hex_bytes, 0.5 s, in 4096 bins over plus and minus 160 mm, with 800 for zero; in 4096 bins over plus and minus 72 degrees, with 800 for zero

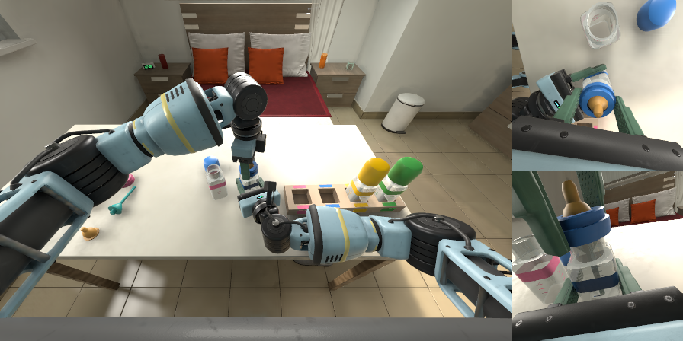R -27 453 359, -37 17 91, 93 0 37, 51. L -21 378 344, 0 100 0, 19 0 98, 54. Base. Head 0 49. Camera 506, 0 75 66, 100 0 0

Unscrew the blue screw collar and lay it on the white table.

800800800800800800A277FE808761800800800988800800800800800
